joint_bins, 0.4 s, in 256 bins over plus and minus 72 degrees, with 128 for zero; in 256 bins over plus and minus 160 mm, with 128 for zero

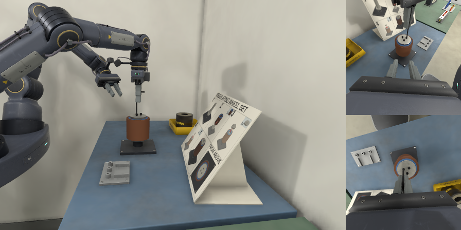R joints -23 58 26 50 -37 90 53, 546 65 223, -1 0 -100, 13 99 0, 4. L joints -8 8 -33 115 50 52 65, 445 222 223, 45 -65 -61, -82 -57 0, 30. Torso joints 511. Base. Camera 520 -819 363, 19 96 -23, 98 -19 4

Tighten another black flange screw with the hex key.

132 132 143 127 116 132 47 1 128 128 128 128 128 128 127 70 129 128 128 128
